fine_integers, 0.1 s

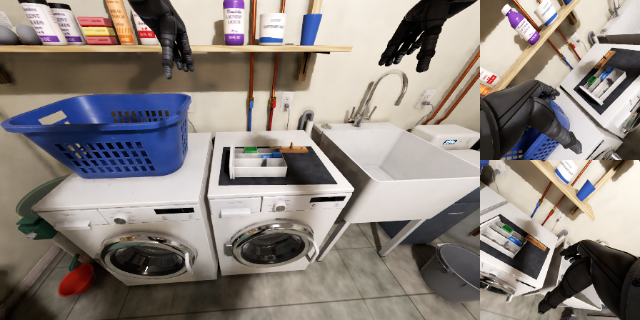R 515 -238 451, 0 0 -100, 100 0 0, 81, tips 13 -10 103, 18 89 104, 3 90 105, -11 90 102, -24 88 86. L 488 180 436, 0 0 -100, -100 0 0, 81, tips 13 10 103, 18 -89 104, 3 -90 105, -11 -90 102, -24 -88 86. Base. Camera 137 12 480, 80 10 -59, 13 -99 0
51488,-23839,45131,-22224,-22203,20,8060,1253,-1036,10329,1776,8898,10427,330,8962,10528,-1055,8989,10218,-2367,8784,8577,48845,18043,43626,22216,-22194,4,8060,1262,1034,10330,1774,-8904,10425,338,-8954,10525,-1054,-9012,10210,-2366,-8787,8574,0,0,0

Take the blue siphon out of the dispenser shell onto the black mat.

51603,-23949,45083,-22217,-22198,5,8060,1252,-1034,10329,1776,8898,10428,330,8961,10529,-1056,8989,10218,-2368,8783,8577,48962,17967,43643,22223,-22200,-6,8060,1262,1034,10330,1774,-8904,10425,338,-8954,10525,-1054,-9012,10210,-2366,-8787,8574,4411,-2553,163
